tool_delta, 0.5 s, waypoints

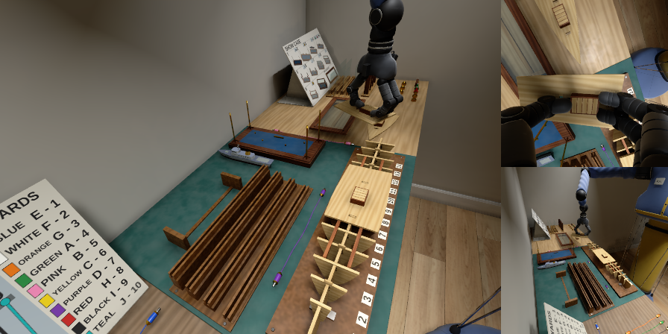R 329 369 728, -1 100 0, 49 1 -87, 39, tips 0 -31 158, 15 30 159, -15 30 160. Base. Camera 509, -7 59 80, 99 12 0

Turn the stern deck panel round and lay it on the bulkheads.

R434573499499501568485t500509496i500492497m500492497 B500500500
